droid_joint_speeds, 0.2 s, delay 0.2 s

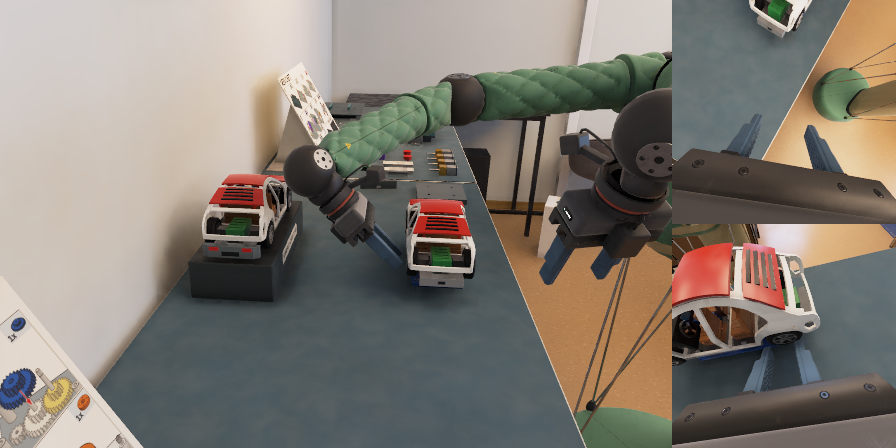R joints 86 -21 -96 51 -50 105 62, 603 432 914, -69 -14 -71, -23 97 3, 30. L joints 102 124 -87 130 114 -88 -53, 336 632 1026, 22 -38 -90, -87 -50 0, 60. Torso joints 602. Camera 419 1312 1336, 29 -88 -38, -95 -32 1

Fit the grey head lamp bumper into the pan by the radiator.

[0.06, 0.30, 0.13, 0.35, 0.04, -0.09, -0.02, 0.73, 0.00, 0.00, 0.00, 0.00, 0.00, 0.00, 0.00, 0.46, 0.000]
